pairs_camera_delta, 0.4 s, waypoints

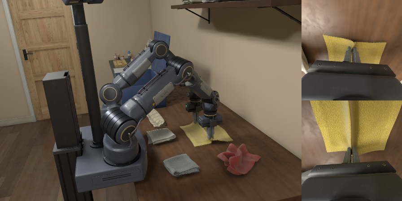R 315 191 1410, 8 94 33, 97 -15 18, 4. L 272 124 1605, 8 94 33, 97 -15 17, 5. Base. Camera 711, -8 -94 -33

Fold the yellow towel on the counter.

R: position x=-8 y=-47 z=-18 rotation rx=-0.4 ry=-0.1 rz=+0.6 grip=-3 | L: position x=-9 y=-48 z=-17 rotation rx=+0.0 ry=-0.7 rz=+0.3 grip=-3 | base forward=+0 left=+0 turn_left=+0.0
